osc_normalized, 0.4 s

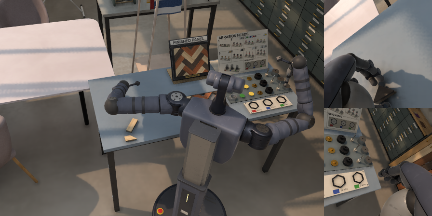R 572 -254 361, 0 0 -100, 100 0 0, 96, tips 15 -12 123, 21 106 124, 4 106 125, -13 107 122, -28 104 102. L 241 694 21, 0 0 -100, -61 -79 0, 37, tips 15 -20 124, 24 -72 126, 6 -72 125, -10 -40 66, -21 -39 60. Base. Camera -1034 -210 1530, 63 29 -72, 47 -88 5

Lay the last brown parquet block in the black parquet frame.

[0.000, 0.000, 0.000, 0.000, 0.000, 0.000, -1.00, 0.000, 0.000, 0.000, 0.000, 0.000, 0.000, 0.000, 0.000, 0.000, 0.000, 0.000, 0.000, 0.000, 0.000, 0.000, 0.000, 0.000, 0.000, 0.000, 0.000, 0.000, 0.53, 0.001, -0.028, 0.000, 0.000, 0.039, 0.000, 0.000, 0.038, 0.000, 0.000, 0.000, 0.000, 0.000, 0.000, 0.000, 0.000, 0.000, 0.000]
